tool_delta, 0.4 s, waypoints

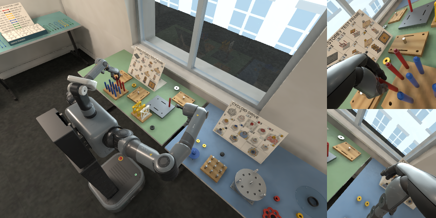R 225 902 659, 0 100 0, 68 0 73, 96, tips 17 -13 122, 29 106 123, 6 107 125, -18 107 121. L -421 1089 1250, 0 100 0, -95 0 -30, 8, tips 17 -33 123, 24 -56 125, 6 -57 125, -13 -40 62. Base. Camera 1207, 2 78 63, 100 -3 0

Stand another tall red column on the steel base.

R500500500 L501500437500500500492t501488497i500506498m500507497r500500496
